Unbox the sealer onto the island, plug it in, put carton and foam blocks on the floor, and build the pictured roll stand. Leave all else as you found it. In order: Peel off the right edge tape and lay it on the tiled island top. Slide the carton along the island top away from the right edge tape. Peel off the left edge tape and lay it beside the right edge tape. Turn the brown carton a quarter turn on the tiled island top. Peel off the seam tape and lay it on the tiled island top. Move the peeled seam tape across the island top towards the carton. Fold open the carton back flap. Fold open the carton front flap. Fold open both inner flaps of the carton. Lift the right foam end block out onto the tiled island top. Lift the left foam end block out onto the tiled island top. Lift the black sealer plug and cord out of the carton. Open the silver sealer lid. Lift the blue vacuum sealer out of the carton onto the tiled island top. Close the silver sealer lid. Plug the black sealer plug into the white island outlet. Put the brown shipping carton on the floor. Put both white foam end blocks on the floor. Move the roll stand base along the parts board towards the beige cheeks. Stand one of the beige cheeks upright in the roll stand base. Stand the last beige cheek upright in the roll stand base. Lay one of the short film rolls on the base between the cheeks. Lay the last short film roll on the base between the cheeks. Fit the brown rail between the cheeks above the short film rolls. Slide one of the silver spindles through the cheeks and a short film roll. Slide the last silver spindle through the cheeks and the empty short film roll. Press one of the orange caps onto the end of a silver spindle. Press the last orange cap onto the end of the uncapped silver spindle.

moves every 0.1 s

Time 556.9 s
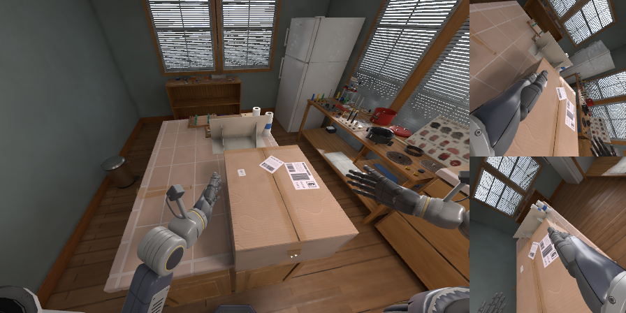C541 R594599330405514527530538587028t555604574i526641600m504653602r482645598l460623585e607610225 L501599324591515538540462417030t555396574i527356597m505346602r482355597l460378585e444636229 E500541

Re516473484
R499499498e510481490
Re504492496
hold
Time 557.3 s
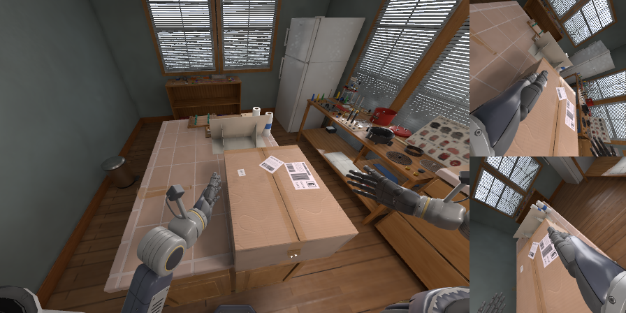C541 R595599329405514527530538587028t555604574i526641600m504653602r482645598l460623585e611602220 L501599324591515538540462417030t555396574i527356597m505346602r482355597l460378585e444636229 E500541

hold
hold
B500498501
B500491507
B501480517
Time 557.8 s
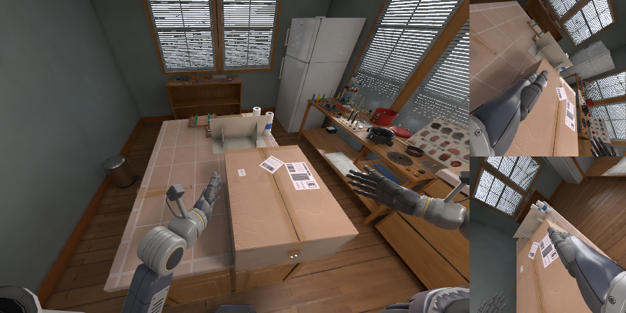C541 R595599329405514527530538587028t555604574i526641600m504653602r482645598l460623585e613602220 L501599324591514538540462417030t555396574i527356597m505346602r482355597l460378585e446636228 E500541

B502469526
B502460533
B502453539
B503449543
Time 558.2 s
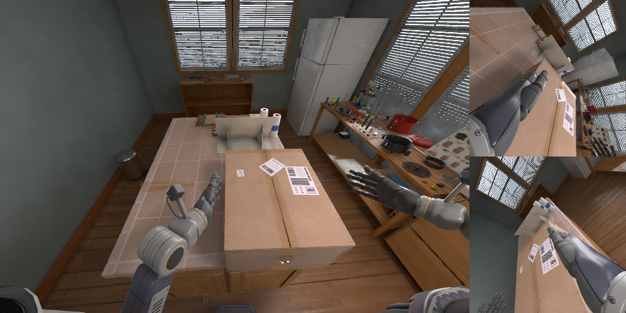C541 R595599329405514527531538587028t555604574i526641600m504653602r482645598l460623585e612602220 L501599324591514538540462417030t555396574i527356597m505346602r482355597l460378585e445636229 E500541

B503447544
B503449543
B503453540
B503459535
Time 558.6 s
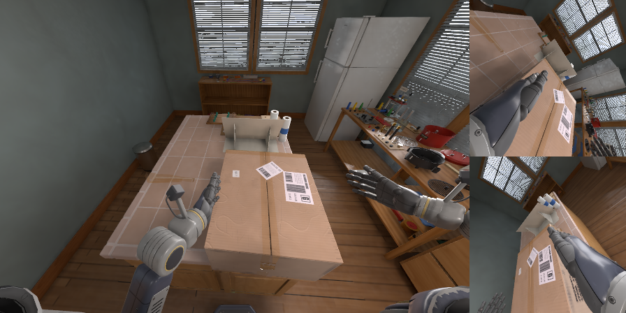C541 R594599330405514527530538587028t555604574i526641600m504653602r482645598l460623585e610602220 L500599324591515538540462417030t555396574i527356597m505346602r482355597l460378585e443636229 E500541

B502467528
B501478519
B500489510
hold
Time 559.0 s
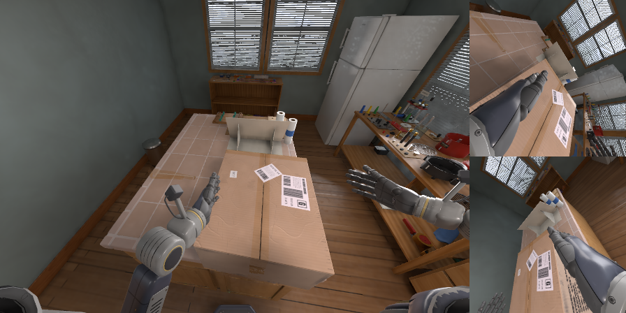C541 R593599329405514527530538587028t555604574i526641600m504653602r482645598l460623585e609602219 L500599324591515538541462417030t555396574i527356597m505346602r482355597l460378585e442636228 E500541

hold
hold
hold
hold
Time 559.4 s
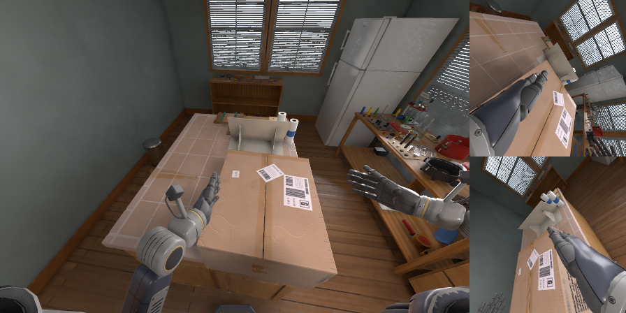C541 R595598329405515527531538587028t555604574i526641600m504653602r482645598l460623585e612602220 L501599324591514538540462417030t555396574i527356597m505346602r482355597l460378585e445636229 E500541

L503500499
hold
hold
hold
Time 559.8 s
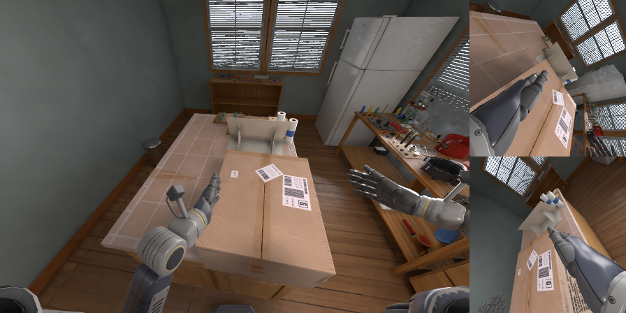C541 R594599329405514527530538587028t555604574i526641600m504653602r482645598l460623585e611602220 L501599324591515538540462417030t555396574i527356597m505346602r482355597l460378585e444636228 E500541

Ri500499500
Rt504497502i499497503m500498502
Rt520479513i496490509m500477517r501489510l500498502
Rt521450531i492480515m500424519r503445523l502479515
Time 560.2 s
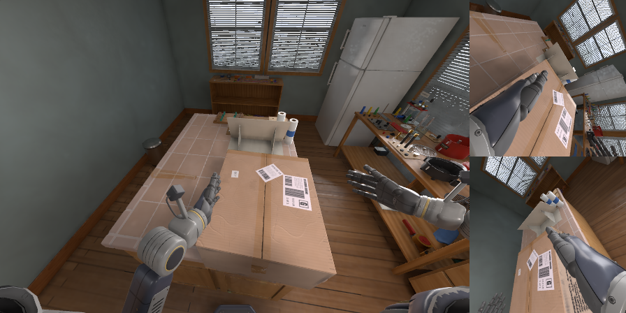C541 R595599329405514527530538587026t558602575i526636605m504651604r482644598l460623585e611602220 L501599324591515538540462417030t555396574i527356597m505346602r482355597l460378585e444636229 E500541

Rt496424544i491474516m501400483r506407498l512436513
Rt453412537i494479510m502425453r507416457l517423481
Rt445434518i497488505m502470457r505457449l512447458
Rt462461502l509483467
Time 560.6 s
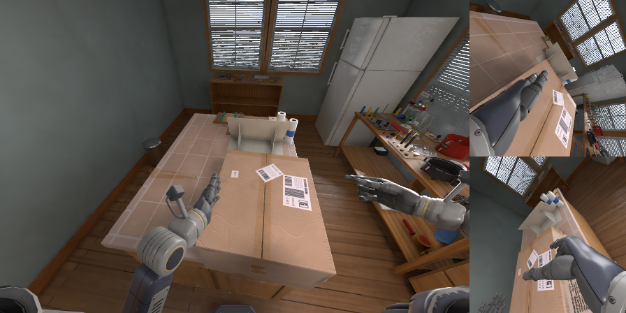C541 R595599329405514527530538587057t535503626i516606623m506544580r490541576l475540575e611602220 L501599324591515538540462417030t555396574i527356597m505346602r482355597l460378585e444636229 E500541

Rm500499495r500499491l504499489
Rt491494498m500500498l501500495
Rr500500498 Lt501500501i500501501
Rl501500498 Lt514512507i499507507m500504504r500501501l500500501
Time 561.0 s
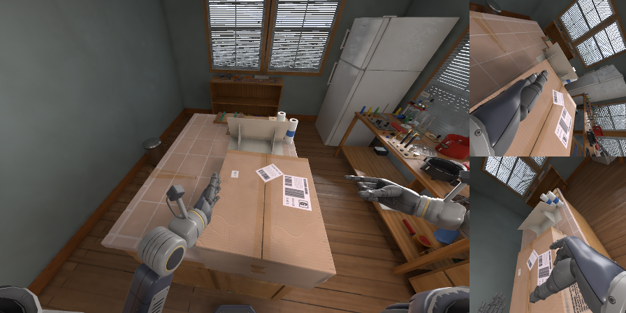C541 R595599329405514527530538587072t518488623i515606624m506543575r490540567l478539561e611602220 L501599324591515538540462417030t555396574i527356597m505346602r482355597l460378585e444636229 E500541

Rl501500499 Lt522538525i497518517m500513512r501508508l501502503
Lt508567540i496525520m499528519r503515513l504507509
Lt470586543i496524517m499539518r504530520l508512513
Lt444574526i497521511m500529510r503523514l509514512
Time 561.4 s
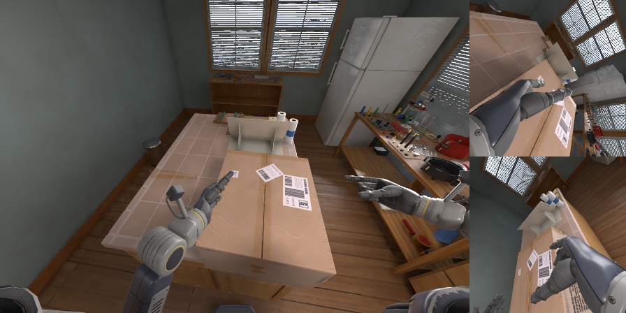C541 R595599329405514527530538587072t515488623i515606624m506543574r490540566l479539559e611602220 L501599324591515538540462417068t567463617i523382619m504377622r485373613l465384594e444636229 E500541

Lt450549507m500517503r502519509l506508507
Lt473524497r501510503
Lt490510497r501506502l502504503
Lt496503499
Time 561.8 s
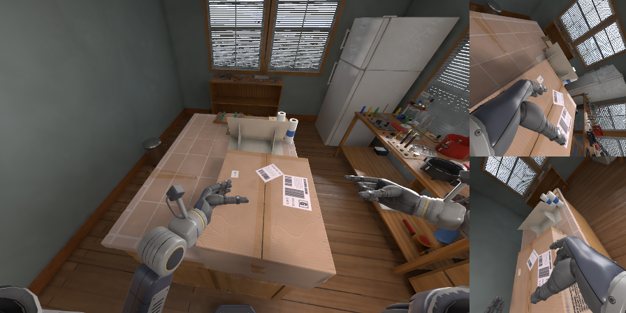C541 R595599329405514527530538587072t515488623i515606624m506543574r490540566l479539559e611602220 L501599324591515538540462417096t517511623i521394624m504393625r487393621l471396602e444636229 E500541

Lt498501500l501500500
Rt500501500i500498501 Lt499496501i500501500m500501500r500501500l500501500
R500504503498502502500t500509502i500485502 L497499504501498503500t500488501i500509501m500510500r500509500l500506503
R501512510494505505500t500516501i500484501 L494497512502495507500t500487501i500514501m500512500r500512500l500510505
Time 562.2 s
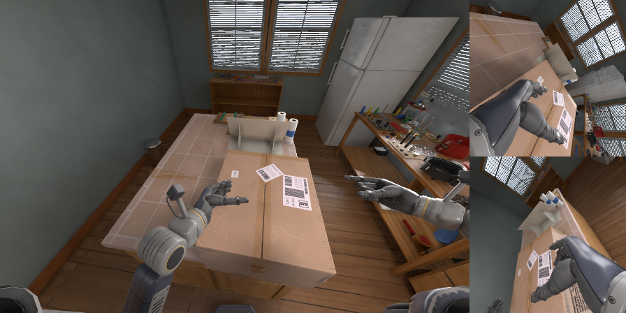C541 R595599330405514527531538587070t515489623i515604624m506543574r490540566l479539559e611602220 L501599324591515538541463417096t515509624i521396625m504394625r488394622l472399604e444636230 E500541

R502520518489508509500t500515501i500487500 L491496521502491511500t500488500i500513500m500512500r500511500l500512504
R503527524486511513500t500511500i500489500 L487495529503488515500t500489500i500511500m500512500r500511500l500512502
R503531527484512514500t500512500i500487500e505499515 L485493534504486518500t500488500i500512500m500512500r500511500l500512501
R503531528483512514500t500512500i500488500e507496517 L485493535504485518500t500489500i500511500m500512500r500511500l500505500
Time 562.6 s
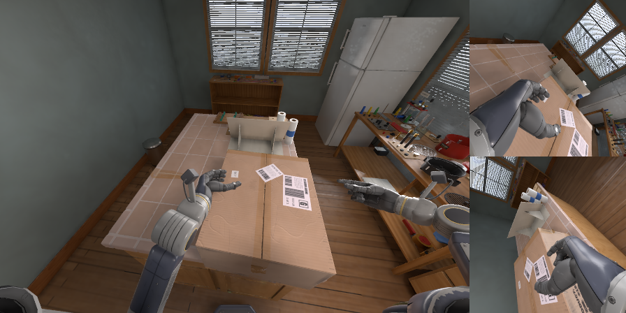C541 R597611341408503540534562571039t515508625i515581626m506543574r490540566l479539559e613603225 L495597338577533555562479425061t515490625i521416625m504414625r488413622l473417609e445637249 E500541

R504530527484513514500t500510500i500488500e507497519 L486493534504485518500t500496500i500505500m500505500r500510500l500503500
R504531526484513514500t500509500i500488500e506497521 L485493533504486518500t500498500i500503500m500505500r500505500
R503530526483513514500t500509500i500495500 L485493533504486518500t500496500i500503500m500502500r500503500
R503530527483513514500t500510500i500495500 L486494534504485518500t501479496i500512498m500506499
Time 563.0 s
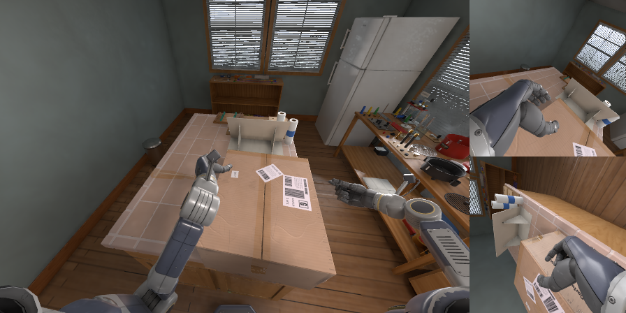C541 R599625354418496557528584546019t515521625i515567626m506543574r490540566l479539559e615601235 L488595354552547572580503440047t515484625i521423625m504421625r488421622l473420609e448634266 E500541

R503530527484513514500t500505499i500492499 L487494535505485519500t500494499i500504499m500502499
R503529528484513514500t502522493i504473491m500500497r500501498l500500498 L486494535505486519500t499505500i500497500m500501500
R502529527483513514500t500506499i500494499m500501500r500501500l499500500e502494534 L486495535504486518500
R502529527484513514500t501518494i502488494m500500498r500500498l500500499e500494536 L487495535504486518500i500496501
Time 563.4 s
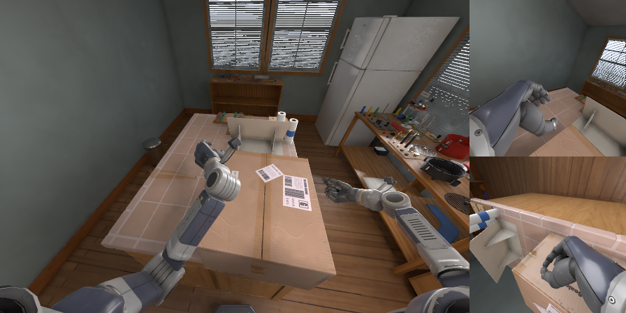C541 R601639367432496573514597519000t516537622i517550622m506544573r490540565l478539558e616600248 L481593371519552583586531460042t515481624i521425625m504423625r488422622l473420609e451628279 E500541

R502525523486511512500t499492503i498514504m500500502r500500501l500500501 L487495534504486518500
R502519518489509509500t499491503l501500501 L486495534504486518500
R501511511493506506500 L488496529504488515500
L491497522504490512500
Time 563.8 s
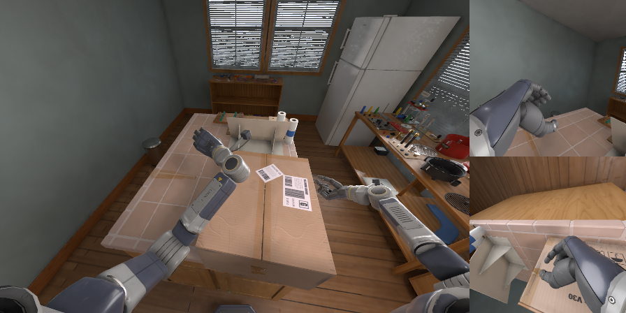C541 R603648376442499582501600502006t515531624i516562625m506544574r490540566l479539559e615599260 L476591385491549587582554479044t514483624i521423625m504423625r488422622l473420609e453621289 E500541

L493497513502494507500
L496498504501498503500
hold
hold
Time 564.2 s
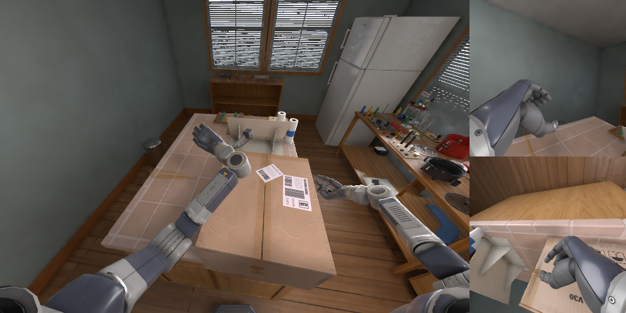C541 R603648376443500582500600500009t515529624i516564625m506544575r490540566l479539560e615599260 L473590390479545587577562486044t514483624i521423625m504423625r488422622l473420609e454619292 E500541

hold
hold
hold
hold
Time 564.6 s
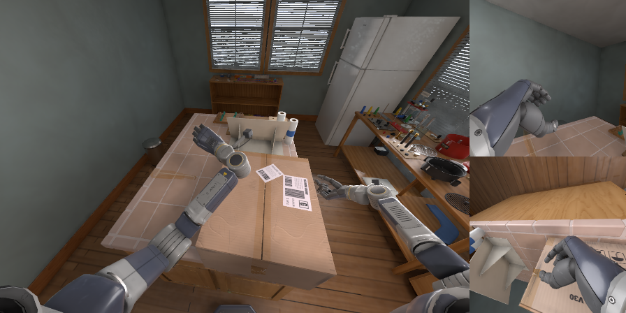C541 R603648376443500582500600500009t515529625i516564625m506544575r490540566l479539560e615599260 L473590391480545587577562486044t514483624i521423625m504423625r488422622l473420609e454619292 E500541

R498499499 L498500498
hold
L498499498
hold
hold
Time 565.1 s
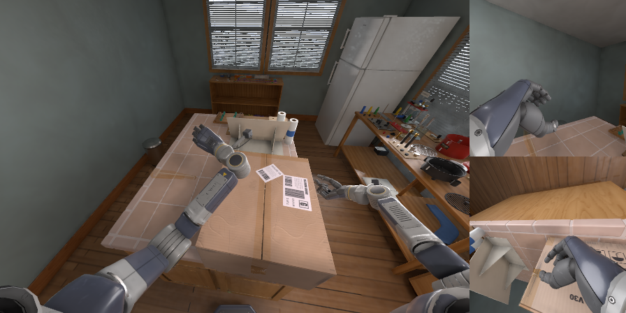C541 R603648377443500582500600500009t515529625i516564625m506544575r490540566l479539560e615599260 L473590390480545587577562486044t514483624i521423625m504423625r488422622l473420609e454619291 E500541

R494499503
R489500507
R485501511
R483501513
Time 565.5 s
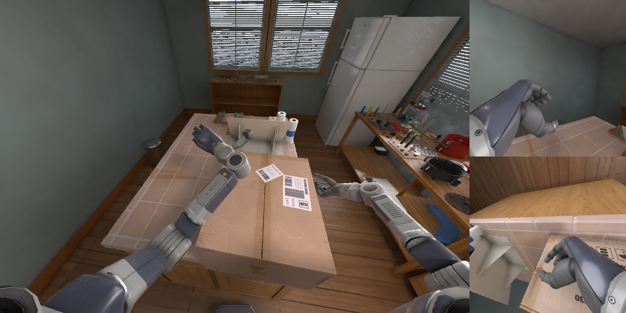C541 R598649381443500582500600501009t515529625i516564625m506544575r490540566l479539560e613600263 L473590390480545587577562486044t514483624i521423625m504423625r488422622l473420609e454619292 E500541

R483501514
R485501513
R488500509
R491499506
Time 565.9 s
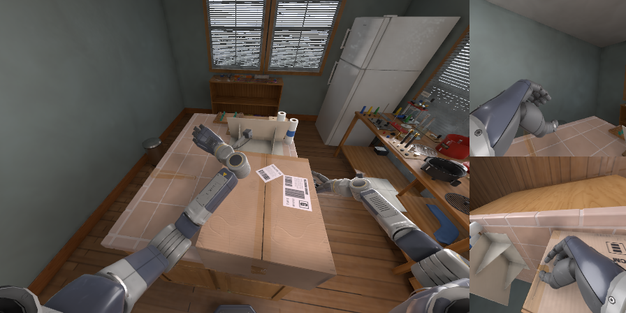C541 R593649386443500582500600500009t515529625i516564625m506544575r490540566l479539560e611600268 L473590390480545587577562486044t514483624i521423625m504423625r488422622l473420609e454619291 E500541

R493499506
R493499506
R494499503
hold
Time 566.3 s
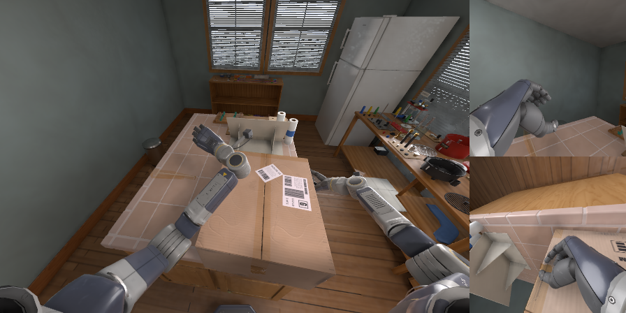C541 R591650389443499582500600501009t517530624i516564625m506544575r490540566l479539560e610600271 L473590390480545587577562486044t514483624i521423625m504423625r488422622l473420609e454619292 E500541

Rt498499500
Rt498504500i500496500
Rt498505500i500495500
Ri500494500
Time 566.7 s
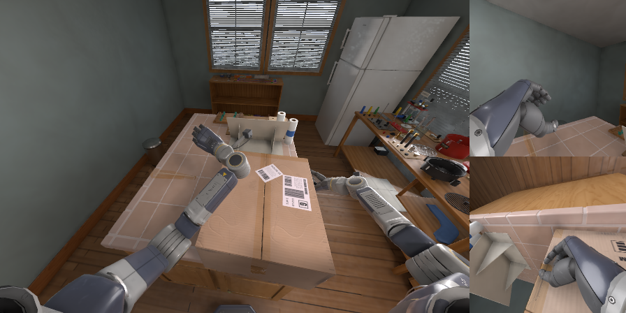C541 R591649389444499583500600501004t517532625i516560626m506544575r490540566l479539560e610600271 L473590390480545587577562486044t514483624i521423625m504423625r488422622l473420609e454619292 E500541

R495499499499499500500t498505500i500494500
Rt498505500i501494500
Rt499501500i501493500
Rt500511496i502489496m500500499
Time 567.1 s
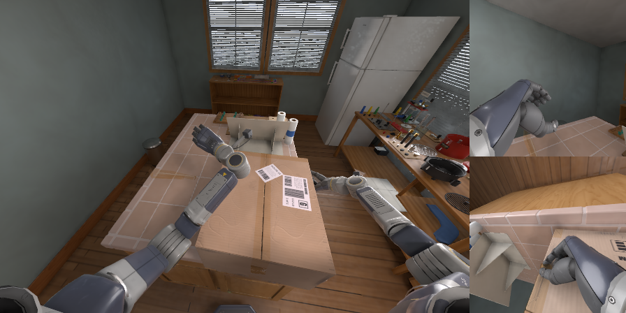C541 R591649389443500582500600500000t517535625i516554626m506544575r490540566l479539560e610600271 L473590390480545587577562486044t514483624i521423625m504423625r488422622l473420609e454619292 E500541

Rt502531485i506471483m500500497r500500498l500500498
Rt505548469i510458466r500500497
Rt507551464i512455461m500500497r500500497l501500497
Rm500500497r500500497
